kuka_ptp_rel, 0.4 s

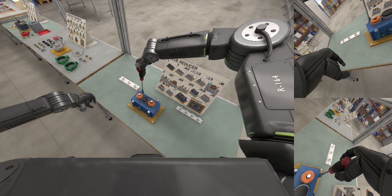R joints 105 15 -116 85 79 -42 48, 587 35 1144, -2 -2 -100, 84 54 -2, 37, tips 12 14 104, 20 64 105, 5 64 105, -8 33 53, -18 33 47. L joints 46 87 -73 127 42 -42 50, 421 323 1043, 0 0 -100, -99 17 0, 10, tips 13 -24 105, 13 -56 106, 5 -37 62, -9 -34 55, -18 -33 50. Torso joints 892. Base. Head 0 56. Camera 125 1 1550, 56 0 -83, 0 -100 0

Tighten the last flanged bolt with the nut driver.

R: PTP_REL {A1 -13.44, A2 -2.98, A3 20.00, A4 -21.23, A5 28.39, A6 -20.61, A7 -74.22}
R: GRIP(37.7)
R: SET_ring({ring_x 0.0, ring_y 0.1, ring_z 1.0})
R: SET_little({little_x -0.4, little_y 0.0, little_z 1.2})
L: PTP_REL {A1 -0.03, A2 0.08, A3 -0.03, A4 -0.01, A5 -0.01, A6 0.12, A7 -0.01}
L: GRIP(9.6)
